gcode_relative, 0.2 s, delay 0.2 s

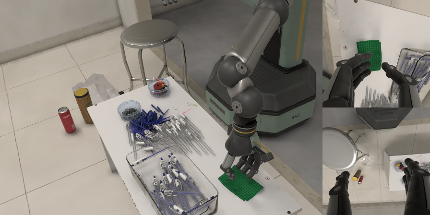R 443 -105 722, 0 0 -100, 0 100 0, 126, tips 0 -75 145, 23 74 147, 0 74 147, -23 74 147. L 604 658 468, 12 2 -99, 99 8 12, 24, tips 0 22 145, 23 -20 146, 0 -20 147, -23 -20 147. Camera 977 1178 1209, -26 -75 -61, -90 42 -14

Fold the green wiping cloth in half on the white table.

T2 G91 G1 X-20.3 Y-15.2 Z22.5 A0.0 B0.0 C0.0 S24.3
